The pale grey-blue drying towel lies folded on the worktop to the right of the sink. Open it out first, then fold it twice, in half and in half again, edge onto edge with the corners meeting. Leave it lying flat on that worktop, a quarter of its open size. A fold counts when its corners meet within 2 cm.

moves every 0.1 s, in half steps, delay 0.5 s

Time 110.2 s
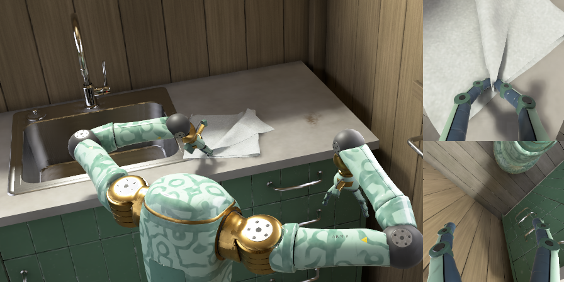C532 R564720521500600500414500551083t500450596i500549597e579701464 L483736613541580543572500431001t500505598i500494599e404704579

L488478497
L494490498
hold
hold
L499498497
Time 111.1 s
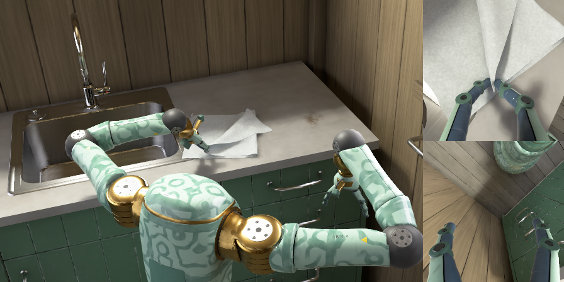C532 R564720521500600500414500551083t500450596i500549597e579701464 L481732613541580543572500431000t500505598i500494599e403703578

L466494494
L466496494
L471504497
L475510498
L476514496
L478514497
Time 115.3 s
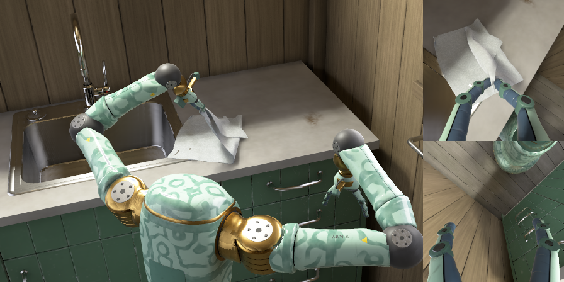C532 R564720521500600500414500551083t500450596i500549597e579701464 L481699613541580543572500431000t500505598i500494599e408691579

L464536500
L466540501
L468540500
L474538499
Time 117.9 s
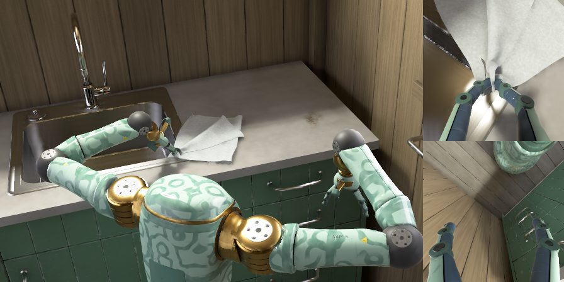C532 R564720521500600500414500551083t500450596i500549597e579701464 L457734614541580543572500431000t500505598i500494599e386707563

Lt500490494i500516491
Lt500501497i500502496
Lt500508498i500492497
Lt500510499i500490498
Lt500509500i500490499
Lt500504500i500495500
hold
L499494497t500499500
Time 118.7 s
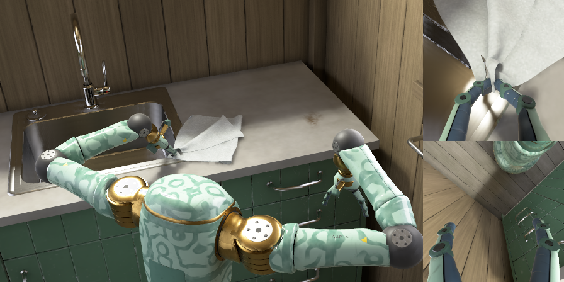C532 R564720521500600500414500551083t500450596i500549597e579701464 L457735614541580543572500431000t500506597i500495598e386707562

L499476497
L501456498
L504446501
L512444503
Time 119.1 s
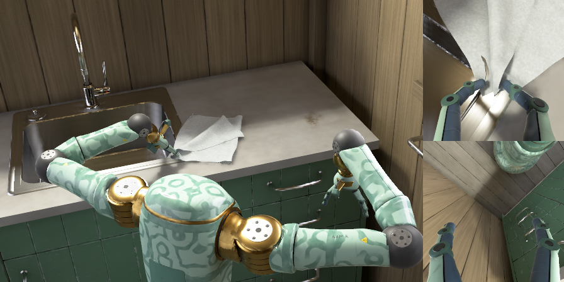C532 R564720521500600500414500551083t500450596i500549597e579701464 L457735614541580543572500431019t500515596i500486596e386707562

L538448511
L563460521e552470552
Re501502503 L579478529504504498500e561468553
L584498533506510494500
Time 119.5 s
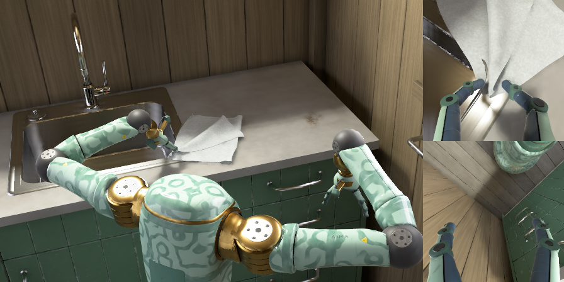C532 R564720521500600500414500551083t500450596i500549597e579701464 L457729614541580543572500431018t500515596i500485596e387706564

L586512537507512493500
L585520538507514493500
L584526540506514492500
L586526541507516490500
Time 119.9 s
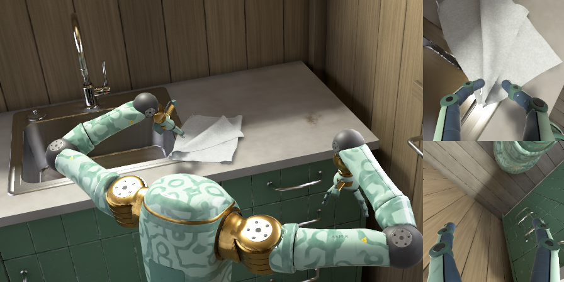C532 R564720521500600500414500551083t500450596i500549597e579701464 L467719618541580543572500431018t500514596i500485596e397701573

L587524539508516491500
L579522537507514493500
L548514523506508494500
L515504506502502497500
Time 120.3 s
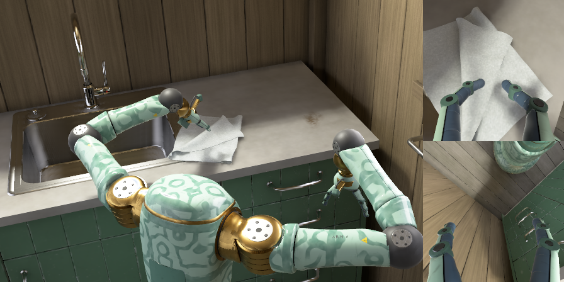C532 R564720521500600500414500551083t500450596i500549597e579701464 L484722625548577543566500425018t500514596i500485596e407700580

hold
hold
L502506501497514508500
L505512503494526513500
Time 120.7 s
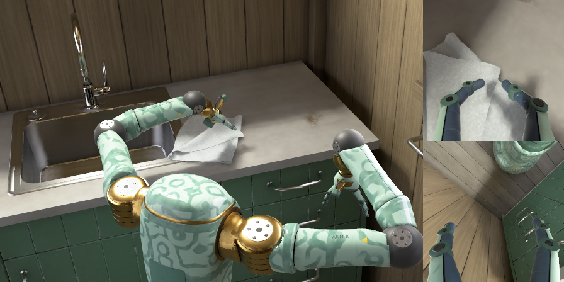C532 R564720521500600500414500551083t500450596i500549597e579701464 L503727634557572540557500418018t500514596i500485596e422702587

L508512506493530514500
L507510504493530514500
L507512504494532513500
L505512503494530513500
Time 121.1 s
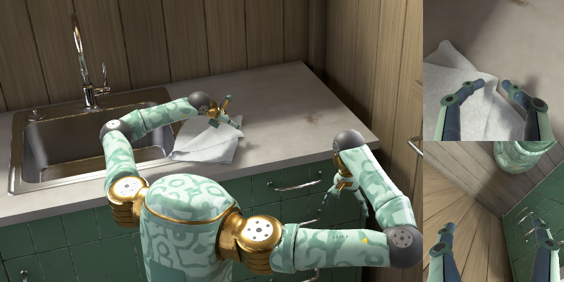C532 R564720521500600500414500551083t500450596i500549597e579701464 L505728635559570540557500418018t500514596i500485596e424702587

L503516499496518509500
L501516498
L498518499
L497518498
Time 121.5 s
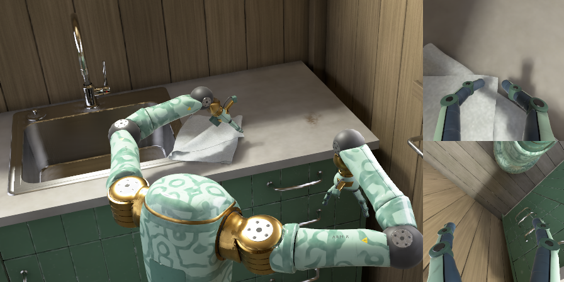C532 R564720521500600500414500551083t500450596i500549597e579701464 L507731636557578524539501408018t500514596i500485596e430703589

L497512498
hold
Li500500501
hold
